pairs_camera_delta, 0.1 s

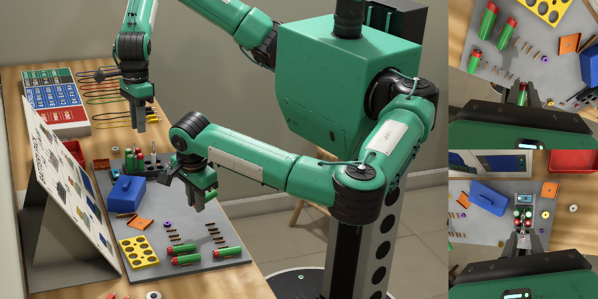R -223 -61 1752, 2 93 37, -50 -32 80, 27. L -64 124 1551, 3 76 65, -66 -47 58, 17. Camera 1767, 3 -89 -46

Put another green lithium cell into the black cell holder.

R: position x=+4 y=-3 z=-7 rotation rx=-5.1 ry=+2.1 rz=-1.1 | L: position x=-13 y=-13 z=+16 rotation rx=+4.4 ry=-5.6 rz=-5.3 grip=-17
